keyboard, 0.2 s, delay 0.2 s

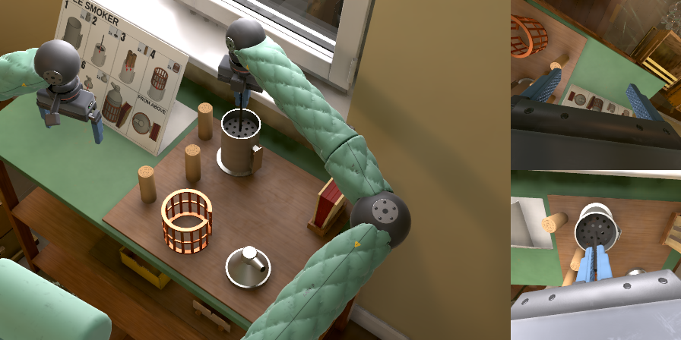R 33 1295 1145, 0 100 0, 94 0 -34, 6. L -337 1230 988, 0 100 0, -94 0 33, 110. Camera 2320, 4 81 59, 100 -5 0

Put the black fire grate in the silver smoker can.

R> f2 x6
